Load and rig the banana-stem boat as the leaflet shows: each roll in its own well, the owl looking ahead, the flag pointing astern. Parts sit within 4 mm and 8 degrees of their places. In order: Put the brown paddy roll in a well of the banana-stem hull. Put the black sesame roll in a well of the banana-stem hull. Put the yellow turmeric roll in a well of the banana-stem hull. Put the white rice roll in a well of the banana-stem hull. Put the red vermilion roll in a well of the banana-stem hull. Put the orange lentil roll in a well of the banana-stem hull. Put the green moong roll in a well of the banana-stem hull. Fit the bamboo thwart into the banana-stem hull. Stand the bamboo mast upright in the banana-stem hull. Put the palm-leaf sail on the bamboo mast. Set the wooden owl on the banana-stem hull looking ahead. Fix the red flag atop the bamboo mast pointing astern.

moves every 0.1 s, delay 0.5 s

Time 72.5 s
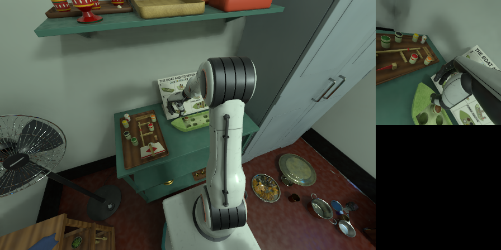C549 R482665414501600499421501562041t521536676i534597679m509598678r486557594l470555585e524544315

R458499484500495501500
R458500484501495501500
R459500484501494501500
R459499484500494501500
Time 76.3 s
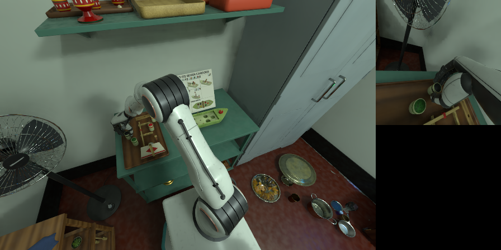C549 R403682386501600499404501528033t521538677i534591679m509593678r486557594l470555585e489557318

Rt501512497i499495498m500495498r500500496l501500496
Rt501510497r500500496l501501496
Rt501510498i499494499m499494498r500500496l501501496
R501495499r500500496l501501496
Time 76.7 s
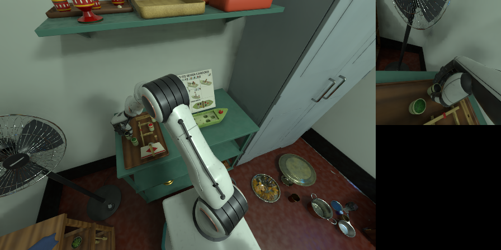C549 R403682386501600499404501528028t521540677i534587679m509590679r486557594l470555585e489557318

R501488499r500501496l500501497
R501479499t500511497r500501496l500501497
R501472499
R503468500r499501496l500501497
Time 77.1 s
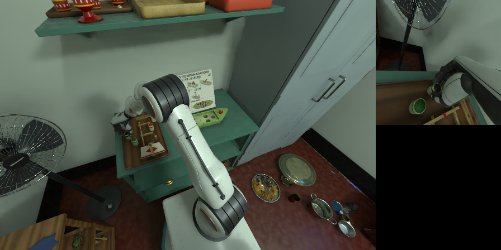C549 R403682386501600499404501528026t522542677i534587678m509590678r486557588l470556579e489557318

R505465502
R515471505500502500500
R527483509500505500500r500502498l500501499
R537494512499507500500
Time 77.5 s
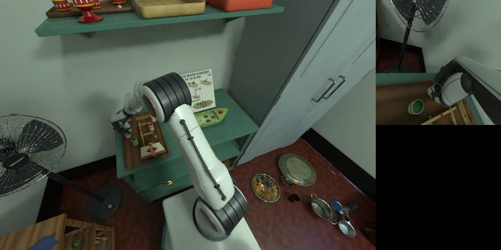C549 R403674385500600499404501528025t521542677i534587678m508590678r486558583l470558575e492554316

R540498515499507500500
R542499516500507499500
R542499515500507499500
R542499514500507499500
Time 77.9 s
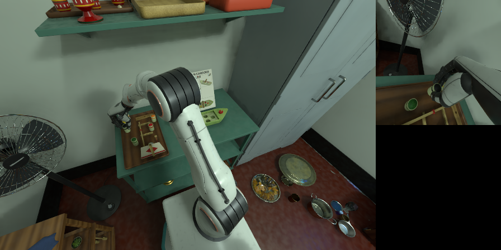C549 R407663387500600500405500530025t521542677i534587678m508590678r486559581l469559573e496550313

R542499513500507499500
R543499514500508499500
R542500513500507499500
R541500512500507499500
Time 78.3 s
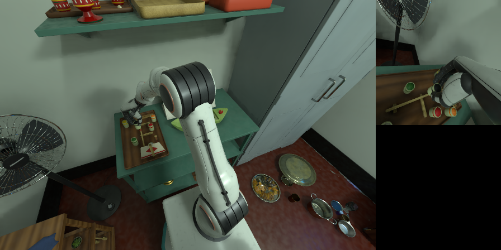C549 R426663394500600499409500542025t521542677i534587678m508590678r486560580l469559573e505545311

R541498513500507500500
R542498513500507499500
R543498514500507499500
R543499515500508499500
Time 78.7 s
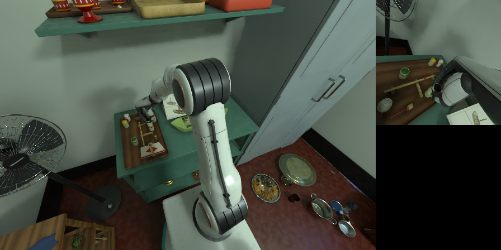C549 R444663400500600499414500552025t521542677i534587678m508590678r486560580l469559573e511543310

R542499515500508499500
R541500514500507499500
R541500514500507499500
R541500514500507499500
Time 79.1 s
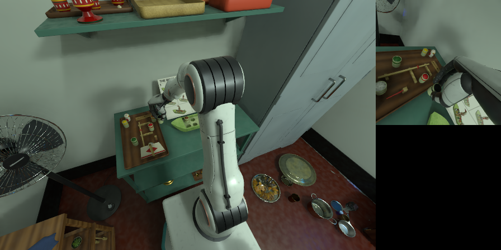C549 R459662405500600499420500559025t521542677i534587678m508590678r486560580l469559573e516542310

R543499514500507499500
R543499514501507499500
R543499514501508499500
R540499513500508499500t499510498i499494498m501495498r499501500
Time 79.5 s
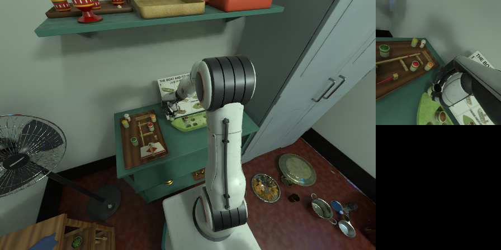C549 R477662412499600499427500568025t521542677i534587678m508590678r486560580l469559573e521542310

R537500512500507499500
R531504510500505499500
R522512507500504499500
R511517504
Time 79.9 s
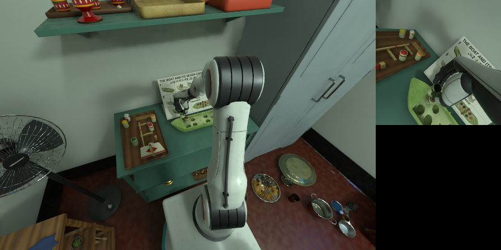C549 R495663419500600499435500576025t521542677i534587678m508590678r486560580l469559573e526542312

R504521501
R501521500501500500500
R500518499
R500513499
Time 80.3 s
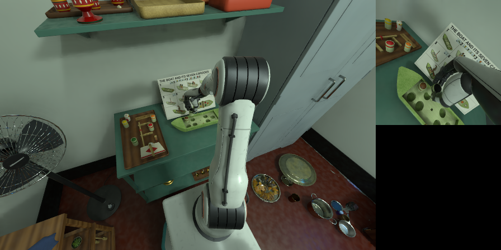C549 R510664424499600498442501581026t520541677i534586678m509590678r485561580l469559573e530543315

R500509498
R500505499t501511497r500501499
R500501499
hold
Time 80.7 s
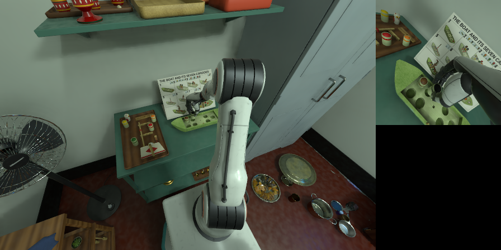C549 R512673425500600498443501582025t520541677i534586678m509590678r485561580l469559573e532547320

hold
hold
hold
R499499499
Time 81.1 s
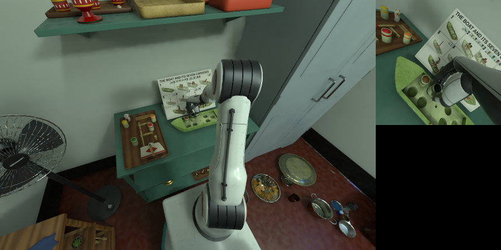C549 R512677425500600499443501582025t520541677i534586678m509590678r485561579l469560573e532548322

hold
Rt502511498
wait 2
R500500499
R500502500
R500503500
